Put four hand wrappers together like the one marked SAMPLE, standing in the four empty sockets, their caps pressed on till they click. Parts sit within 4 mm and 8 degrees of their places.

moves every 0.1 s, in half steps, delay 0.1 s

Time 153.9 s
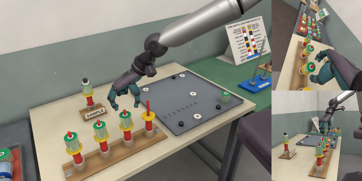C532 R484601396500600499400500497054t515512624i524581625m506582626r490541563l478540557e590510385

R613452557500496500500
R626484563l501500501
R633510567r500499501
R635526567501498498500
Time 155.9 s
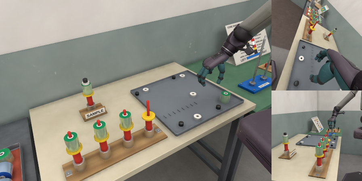C532 R578616447500600500400500490054t515512624i524581625m506582626r490540566l479539559e620503392

R613554555500496500500
R601552548
R577552535
R553552525
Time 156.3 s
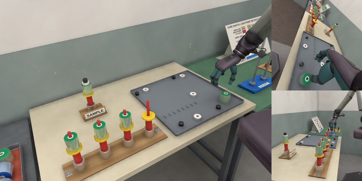C532 R596624457500600500401500488054t515512624i524581625m506582626r490540566l479539559e620507405

R529546514
R515540506
R504530501
R500520500
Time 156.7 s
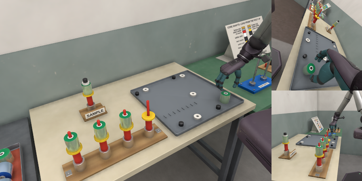C532 R603632460500600499401500488054t515512624i524581625m506582626r490540566l479539559e622511414

R501510498
hold
hold
hold
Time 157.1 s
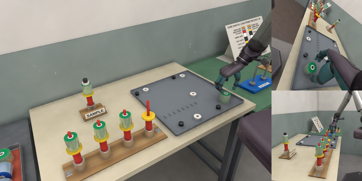C532 R603634460500600500401500488054t515512624i524581625m506582626r490540566l479539559e622512416

hold
hold
R501500498
R499500498
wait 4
R501508498
R499518498
